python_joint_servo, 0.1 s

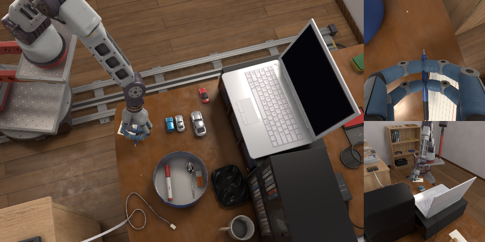R joints 29 34 118 124 -27 25, 733 -334 47, -1 -42 -91, -100 5 -1, 0, tips 18 -7 130, 18 5 130, -18 11 132, -18 -9 131. Torso joints 303. Base. Camera 934 -716 1254, -2 35 -93, 100 8 0
arm.servo_j([0.498, 0.601, 2.062, 2.168, -0.465, 0.432])
arm.gripper.move(0.000)
arm.move_thumb(0.018, -0.007, 0.130)
arm.move_index(0.018, 0.005, 0.130)
arm.move_middle(-0.018, 0.011, 0.132)
arm.move_ring(-0.018, -0.009, 0.131)
torso.move(0.303)
base.move(0.000, 0.000, 0.000)

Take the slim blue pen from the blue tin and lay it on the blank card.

arm.servo_j([0.469, 0.560, 2.165, 2.084, -0.453, 0.581])
arm.gripper.move(0.001)
arm.move_thumb(0.018, -0.004, 0.128)
arm.move_index(0.018, -0.001, 0.127)
arm.move_middle(-0.018, 0.002, 0.128)
arm.move_ring(-0.018, -0.001, 0.127)
base.move(0.000, 0.000, 0.001)
